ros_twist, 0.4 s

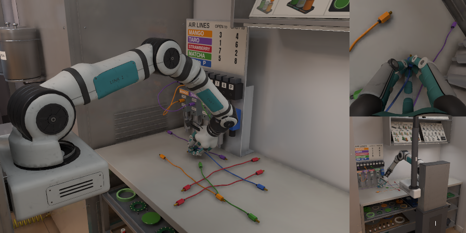R 695 239 32, -11 65 -76, 98 -7 -20, 10, tips 0 -8 147, 16 -4 150, 9 15 151, -6 12 148, -9 -1 148. Base. Camera -85 -710 594, 55 77 -32, 81 -58 0

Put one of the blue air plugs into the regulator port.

twist: {linear: {x: -0.018, y: -0.016, z: 0.041}, angular: {x: -0.09, y: 0.04, z: -0.17}}
gripper: {position: 0.000}
thumb: {thumb_x: 0.000, thumb_y: 0.000, thumb_z: 0.000}
index: {index_x: 0.000, index_y: 0.000, index_z: 0.000}
middle: {middle_x: 0.000, middle_y: 0.000, middle_z: 0.000}
ring: {ring_x: 0.000, ring_y: 0.000, ring_z: 0.000}
little: {little_x: 0.000, little_y: 0.000, little_z: 0.000}
cmd_vel: {linear: {x: 0.000, y: 0.000}, angular: {z: 0.000}}
